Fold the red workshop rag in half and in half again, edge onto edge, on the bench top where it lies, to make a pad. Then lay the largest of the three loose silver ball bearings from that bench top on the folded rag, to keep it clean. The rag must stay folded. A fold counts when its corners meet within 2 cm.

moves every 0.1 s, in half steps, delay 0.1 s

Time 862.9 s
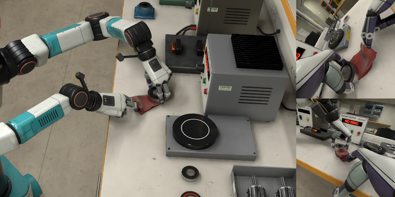C541 R487765535514586549598482502093t515490622i524604619m506605623r491531578l482532570e393736458 L520762553514599510442500581059t514489623i524414623m506417624r492472564l483469556e463747633

hold
Re498496499 Lt505457485i495525499
hold
R498498499
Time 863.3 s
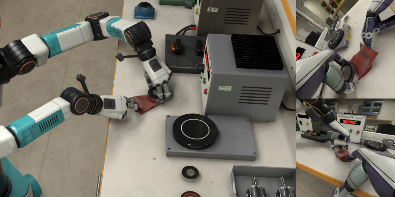C541 R488765535513583555599484501093t515490622i524604619m506605623r491531578l482532570e392737457 L520762553514599510442500581059t515489623i524414623m506418624r492472564l483469556e463747633

hold
hold
R497502501
R497506501
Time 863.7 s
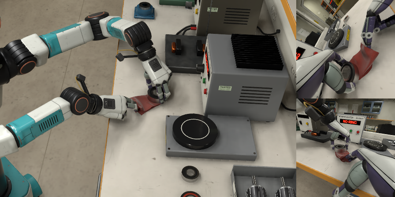C541 R487765535513583555599484501093t515490622i524604619m506605623r491531578l482532570e392737457 L520762553514599510442500581058t516490623i524415623m506418624r492472564l483469556e463747633

R498506499
R499504497
R501502496
R507502494m499499500
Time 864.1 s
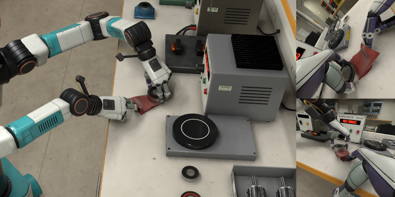C541 R487766535513583555599483501093t515490622i524604619m507606623r491531578l482532570e392738456 L520762553514599510442500581058t516490623i524415623m506419624r492472564l483469556e463747633

R507502492
R507502494 Li496523498
R507502494
R505502493
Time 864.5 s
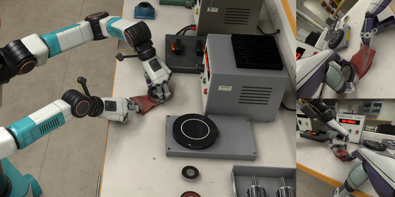C541 R489766533513583555599483501093t515490622i524604619m507605623r491531578l482532570e392738457 L520762553514599510442500581058t516490623i524415623m506418624r492472564l483469556e463747633

hold
R501502498m498499500
hold
Lt501457485m500527492
Rm498499500
Rm497499500 L501498503495500507500
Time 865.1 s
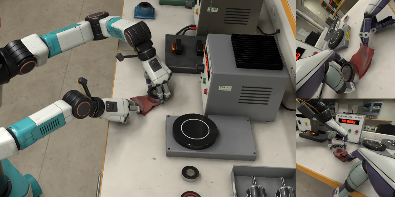C541 R489766533513583555599483501093t515490622i524604619m507605623r491531578l482532570e393739457 L520762553514599510442500581058t516490623i524415623m506418624r492472564l483469556e463747633

L503500503491500512500t501465491i497518500m500521495
L501500503495500509500t500488499i499506501m501507499r500500499
Rm498499501 Lt500501500i500499500m501500500r500500501l501500500
Lm500499500r499500500l500500499
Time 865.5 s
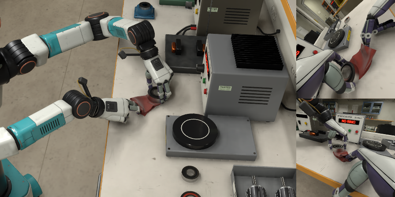C541 R489766533513583555599483501093t515490622i524604619m506605622r491531578l482532570e393739457 L520762553508599506442500581059t516490623i524414623m506418624r492472564l483469556e463748633

Lt501500500m500499500r500500499l499500500
Li500499500m500499500r500500499l500500501
Lt500502500i500497500m500497500l500500501
Lt500506499i500493499m500492499r500500503l500500502
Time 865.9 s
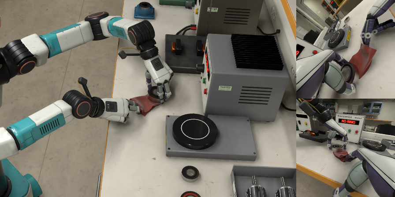C541 R489766533514583555599483501093t515490622i524604619m506605623r491531578l482532570e393739457 L520762553508599506442500581063t516493623i524413623m506416624r492472565l482469556e463748633

Lt499508499i500490498m500490499r500501505l500500508
Lt499509499i500488497m500490499r500498509
Lt499508500i500490497m500491500l500499509
Lm500494500r500499504l500499504
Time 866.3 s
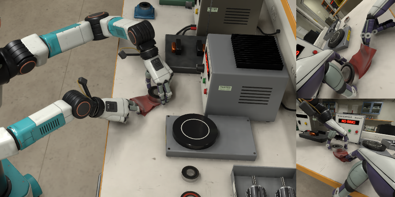C541 R489766533514583555599483501093t515490622i524604619m506605623r491531578l482532570e393739457 L520762553508599506442500581081t516501622i524403621m506406623r492472570l482470562e463748633

Rm499498500 Lt500502500i500498499r500499503l500499502
Li500501500r499499503l500499502
Lr499499503l500499504
Rm499498501 Li500502501l500499504
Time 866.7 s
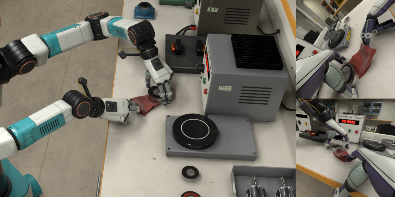C541 R489766532514583555599483501093t515490622i524604619m506605623r491531578l482532570e393739457 L520762553508599506442500581091t515505622i524398619m506400623r492470576l482468567e463748633

L500496500i500502501l500499502
L500488500l500500501
L499476502
L497462503
